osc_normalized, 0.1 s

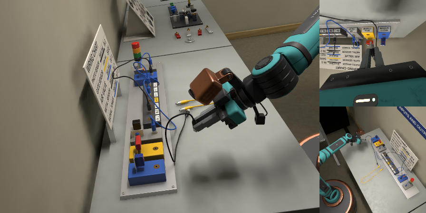R 715 40 142, 74 -39 -55, 32 92 -23, 12. Camera 1005 703 627, -24 -83 -50, -93 35 -14

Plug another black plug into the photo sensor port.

[0.100, 0.009, -0.021, 0.080, -0.044, 0.009, 1.00]
